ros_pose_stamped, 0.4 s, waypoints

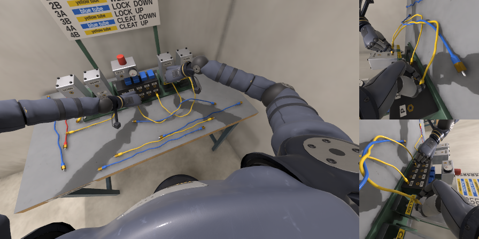R 650 -141 139, 66 -2 -75, 4 100 1, 0, tips 12 37 123, 18 58 125, 6 45 63, -10 42 56, -22 42 51. L 629 83 55, 67 0 -75, 1 100 0, 1, tips 17 -36 124, 16 -58 125, 7 -45 62, -10 -43 56, -22 -42 51. Base. Camera 116 -21 602, 50 -16 -85, -30 -95 0
right_pose: {position: {x: 0.6499, y: -0.1406, z: 0.1385}, orientation: {x: 0.022, y: 0.935, z: -0.002, w: 0.354}}
right_gripper: {position: 0.0000}
right_thumb: {thumb_x: 0.0117, thumb_y: 0.0370, thumb_z: 0.1235}
right_index: {index_x: 0.0176, index_y: 0.0583, index_z: 0.1252}
right_middle: {middle_x: 0.0060, middle_y: 0.0451, middle_z: 0.0631}
right_ring: {ring_x: -0.0104, ring_y: 0.0424, ring_z: 0.0560}
right_little: {little_x: -0.0219, little_y: 0.0421, little_z: 0.0509}
left_pose: {position: {x: 0.6287, y: 0.0826, z: 0.0549}, orientation: {x: 0.004, y: 0.934, z: -0.001, w: 0.357}}
left_gripper: {position: 0.0010}
left_thumb: {thumb_x: 0.0168, thumb_y: -0.0356, thumb_z: 0.1242}
left_index: {index_x: 0.0158, index_y: -0.0580, index_z: 0.1255}
left_middle: {middle_x: 0.0067, middle_y: -0.0452, middle_z: 0.0624}
left_ring: {ring_x: -0.0104, ring_y: -0.0427, ring_z: 0.0559}
left_little: {little_x: -0.0219, little_y: -0.0416, little_z: 0.0510}
base: {forward: 0.0000, left: 0.0000, turn_left: 0.000}

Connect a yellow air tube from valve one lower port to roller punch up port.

right_pose: {position: {x: 0.6523, y: -0.1408, z: 0.1383}, orientation: {x: 0.037, y: 0.935, z: -0.012, w: 0.353}}
right_thumb: {thumb_x: 0.0173, thumb_y: 0.0561, thumb_z: 0.1164}
right_index: {index_x: 0.0194, index_y: 0.0394, index_z: 0.1171}
right_middle: {middle_x: 0.0060, middle_y: 0.0451, middle_z: 0.0630}
right_ring: {ring_x: -0.0106, ring_y: 0.0426, ring_z: 0.0559}
right_little: {little_x: -0.0215, little_y: 0.0421, little_z: 0.0507}
left_pose: {position: {x: 0.6310, y: 0.0826, z: 0.0568}, orientation: {x: 0.016, y: 0.934, z: -0.005, w: 0.357}}
left_gripper: {position: 0.0000}
left_thumb: {thumb_x: 0.0156, thumb_y: -0.0473, thumb_z: 0.1203}
left_index: {index_x: 0.0178, index_y: -0.0438, index_z: 0.1203}
left_middle: {middle_x: 0.0066, middle_y: -0.0445, middle_z: 0.0627}
left_ring: {ring_x: -0.0106, ring_y: -0.0430, ring_z: 0.0557}
left_little: {little_x: -0.0215, little_y: -0.0416, little_z: 0.0511}
